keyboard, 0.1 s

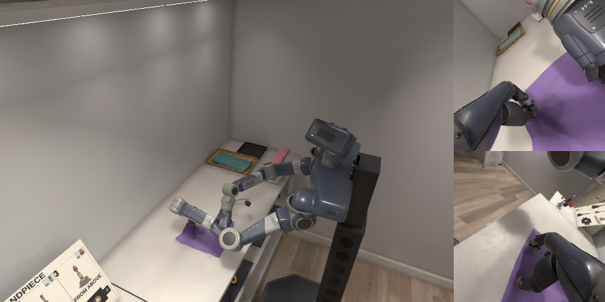R 20 1162 1118, 0 100 0, -31 0 -95, 61, tips 15 8 124, 24 85 126, 6 85 125, -10 41 66, -21 39 60. L -152 1134 1175, 0 100 0, -31 0 -95, 0, tips 15 -40 126, 24 -52 126, 7 -52 126, -10 -43 56, -22 -42 51. Base. Camera 1179, 1 51 86, 100 -2 0

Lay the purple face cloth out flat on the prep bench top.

-
